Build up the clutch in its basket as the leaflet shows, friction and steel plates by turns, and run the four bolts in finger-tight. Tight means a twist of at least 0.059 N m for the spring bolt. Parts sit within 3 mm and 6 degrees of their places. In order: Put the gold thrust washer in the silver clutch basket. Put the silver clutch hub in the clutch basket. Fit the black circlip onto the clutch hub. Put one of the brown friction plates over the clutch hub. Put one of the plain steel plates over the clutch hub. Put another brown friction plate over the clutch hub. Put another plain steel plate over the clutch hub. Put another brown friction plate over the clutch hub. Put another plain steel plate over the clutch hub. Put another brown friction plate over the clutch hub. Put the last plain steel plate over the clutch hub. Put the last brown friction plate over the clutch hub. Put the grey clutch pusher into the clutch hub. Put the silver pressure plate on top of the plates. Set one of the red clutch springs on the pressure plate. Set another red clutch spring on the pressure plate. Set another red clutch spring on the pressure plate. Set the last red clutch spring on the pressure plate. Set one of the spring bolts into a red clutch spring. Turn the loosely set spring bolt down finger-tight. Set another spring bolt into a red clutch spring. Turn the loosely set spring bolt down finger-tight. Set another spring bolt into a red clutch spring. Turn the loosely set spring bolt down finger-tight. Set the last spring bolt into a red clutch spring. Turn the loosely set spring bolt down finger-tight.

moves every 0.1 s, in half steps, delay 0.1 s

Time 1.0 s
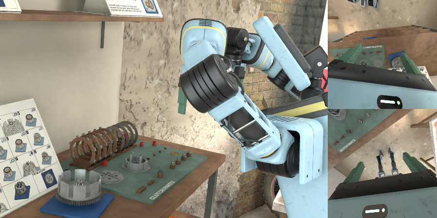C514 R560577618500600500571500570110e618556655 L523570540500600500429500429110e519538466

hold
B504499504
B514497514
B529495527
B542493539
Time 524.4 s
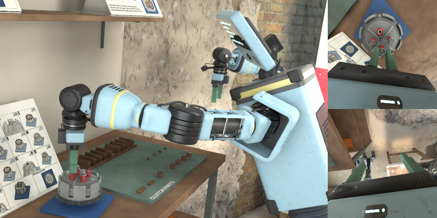C514 R572606750500600500537501593100e644572767 L439622540500600500532500405019e513576522

L500500502500392500500
L500498500500392500500
L500500500500392500500
L500502498500392500500
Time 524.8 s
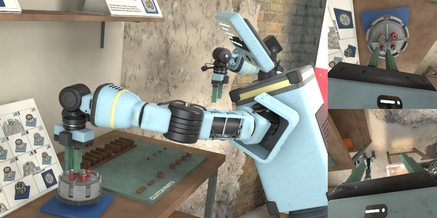C514 R572606750500600500537500593100e644572767 L439622540500600501590500456019e513575522

L500500500500392500500e502494500
L500500500500392500500
L500500502500392500500
L500500500500392500500
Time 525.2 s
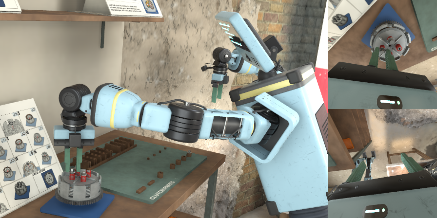C514 R572606750500600500537501593100e644572767 L439622540500600501594500535019e513575522

L500500500500394500500
L500500498500394500500
L500500500500392500500e500494500
Re498506502 L500500500500392500500
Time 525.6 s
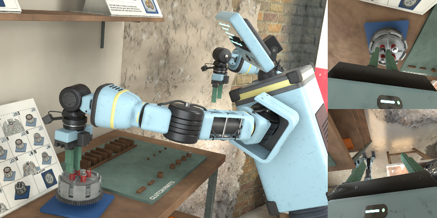C514 R572606750500600500537501593100e644572767 L439622540500600500540500591019e514575522

L500500502500392500500
L500504500500392498500
L500500500500392500500
L500500500500394500500
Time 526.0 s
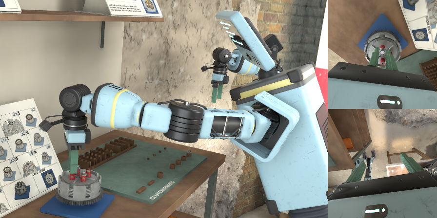C514 R572606750500600499537501593100e644573767 L439623540500600500461500592019e513574522

L500500500500394500500
L500500500500392500500e500492502
L500500500500392500500
L500498500500392500500
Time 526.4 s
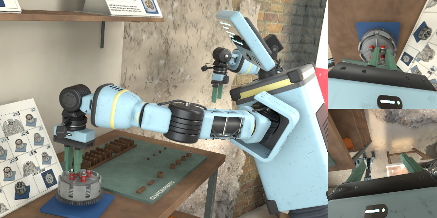C514 R572606750500600500537501593100e644573767 L439623540500600500407500536019e514574522

L500500498500396498500
L500500498500416498500
L500500500500440500500
L500500500500468500500
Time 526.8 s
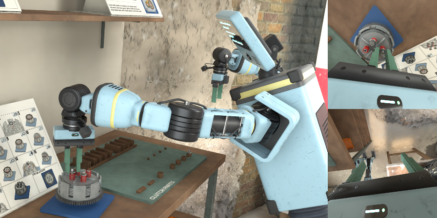C514 R572606750500600500537501593100e644573767 L439623540500600500407500464019e513574522

L500500500500488500500
hold
hold
hold
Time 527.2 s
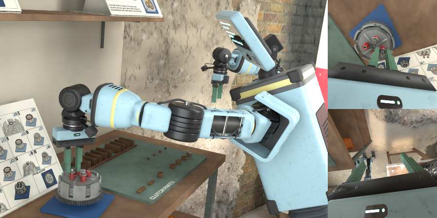C514 R572606750500600500537501593100e644573767 L439623540500600500413500450019e513574522

L500500500500500500481
hold
hold
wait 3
L500502500500512500500
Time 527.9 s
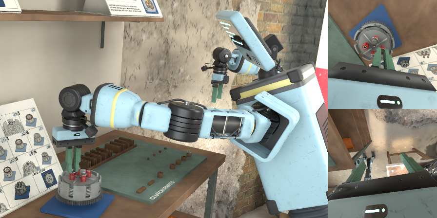C514 R572606750500600500537501593100e644573767 L439623540500600500413500450009e513574522

L500502500500534500500
L500502500500562500500
L500502500500586500500e502498500
L502502500500602500500
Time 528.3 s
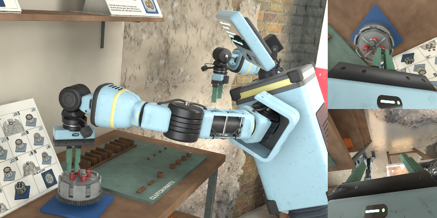C514 R572606750500600500537501593100e644573767 L439623540500600500406500466009e513574522

L502502500500608500500
L502502500500608500500
L502502500500608500500
L502502500500608498500e500496502
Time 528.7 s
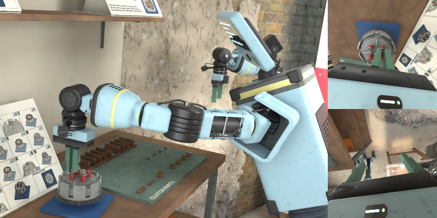C514 R572606750500600500537501593100e644573767 L439623540499600500413500549009e514575522

L502502500500608498500
L502502500500608500500
L502502500500608500500
L502502500500608498500
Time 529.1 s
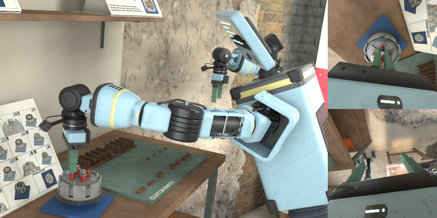C514 R572606750500600500537501593100e644573767 L438623540499600500475500597009e513574522

L502502498500608498500
L502502498500608500500e502498500
L502502498500608500500
L502502498498608500500
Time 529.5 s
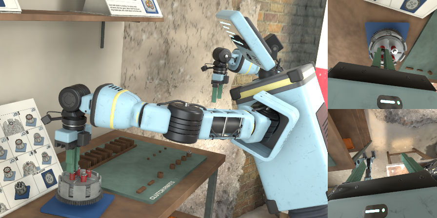C514 R572606750500600499537501593100e644573767 L438623540499600501553500585009e513575522

L502502498498608500500
L502502496500606500500
L502502496500606498500
Re500500498 L502502496498606498500e500494502
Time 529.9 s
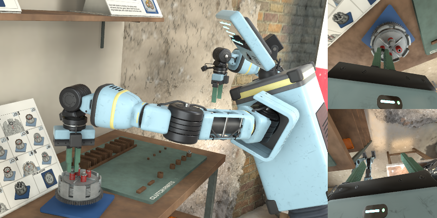C514 R572606750500600499537501593100e644573767 L438623541499600501598501521009e513575522

L500502498498606500500
L500500498500608500500
L500502496500608500500
L500500498500608500500
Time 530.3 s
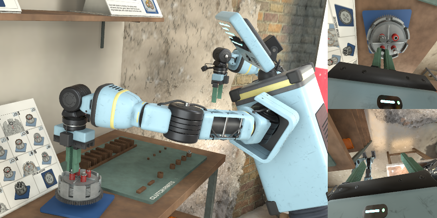C514 R572606750500600500537501593100e644573767 L439623541500600501583500444009e513575522

L500500498498608500500
L500500498498596500500
L500500498500574500500e500494502
L500500500500546500500
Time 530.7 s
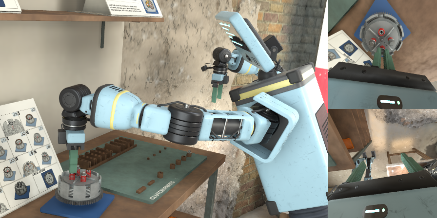C514 R572606750500600500537501593100e644573767 L439623540500600500520500402009e513576522

L500500500500520500500
hold
hold
L500500500500500500515
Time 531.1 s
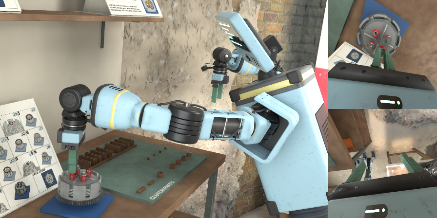C514 R572606750500600500537501593100e644573767 L439623540500600500499500400009e514575522

L500500500500500500510
hold
hold
L500500500500496500500
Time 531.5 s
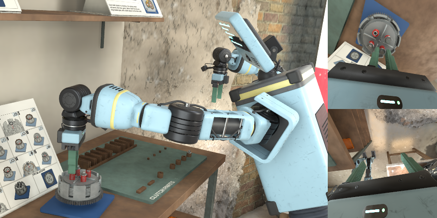C514 R572606750500600500537501593100e644573767 L439623540500600500499500400019e514575522

L500500500500478500500
L500500500500454500500
L500500500500426500500
L500500500500404500500
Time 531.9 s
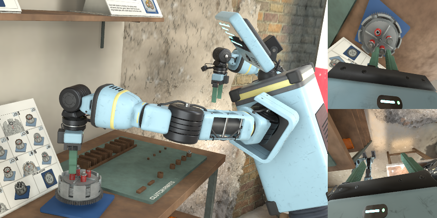C514 R572606750500600500537501593100e644573767 L439623540500600500516500401019e514575522

L500500500500394500500
L500500500500392498500e498494504
L500500500500392498500
L500500502500392500500
